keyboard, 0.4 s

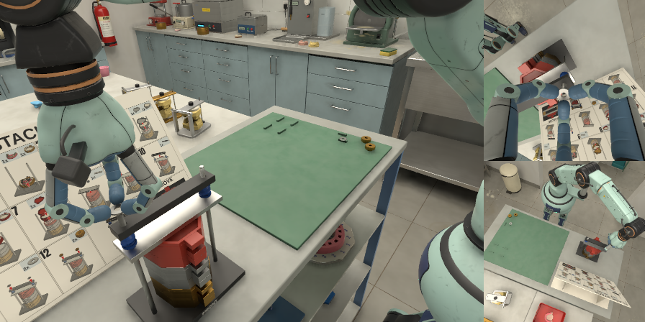R -167 242 281, 1 100 0, -98 1 22, 16, tips 0 -17 132, 13 7 132, -14 7 133. Base. Camera 476, -3 53 84, 100 5 0

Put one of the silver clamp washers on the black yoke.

> a1 f2 x15
